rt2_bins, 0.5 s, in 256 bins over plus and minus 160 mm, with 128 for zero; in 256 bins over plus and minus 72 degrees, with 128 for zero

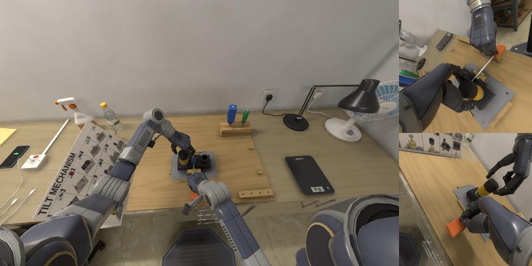R 338 0 79, 1 2 -100, 87 49 2, 0, tips 15 53 120, 23 50 124, 5 44 121, -10 43 56, -22 42 51. L 496 50 140, -1 1 -100, 34 94 1, 57, tips 15 -11 124, 24 -82 125, 7 -82 125, -10 -40 66, -21 -39 59. Base. Head -4 50. Camera 110 -5 759, 64 -5 -77, -7 -100 0

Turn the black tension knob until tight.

0 128 128 128 128 128 128 255 128 128 128 128 128 128 128 128 128 128 128 128 128 128 128 127 129 128 128 128 162 106 128 128 128 128 128 128 128 128 128 128 128 128 128 128 128 128 128 128 128 128
